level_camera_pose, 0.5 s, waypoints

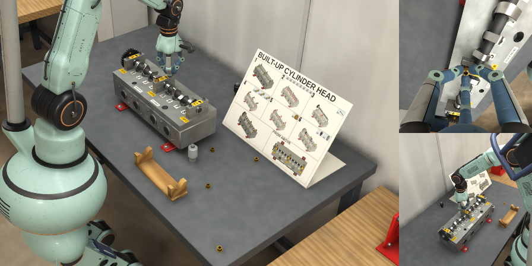R -93 978 1574, 0 100 1, -89 1 -46, 11, tips 0 -13 148, 12 8 147, -11 6 147. Base. Camera 1988, 1 62 78, 100 -1 0
R477745644500600501411501454011t500500500i500500500m500500500 B500500500

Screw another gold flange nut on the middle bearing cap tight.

R477745644500600501413501451000t500507496i493495496m508496495
